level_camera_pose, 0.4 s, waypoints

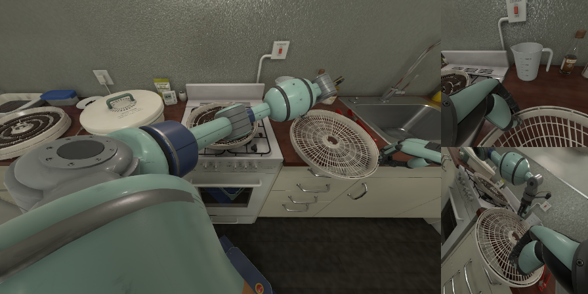R 540 391 299, 1 96 29, -54 -24 81, 0, tips 15 48 120, 21 53 124, 5 51 123, -12 46 119. L 367 391 584, 41 90 12, 50 -12 -86, 5, tips 15 -33 125, 21 -52 125, 3 -55 125, -13 -52 122. Camera 1375, -1 72 69, 100 1 0
R635598325501596529446476581000t500500500i500500500m500500500r500500500 L592598396541590512550488414005t500500500i500500500m500500500r500500500

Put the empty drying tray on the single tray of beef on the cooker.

R635594325500596529446476581000t503511496i499490496m500496499r499505502 L592594396542590511550487415000t507455474i498523488m502512494r501506497
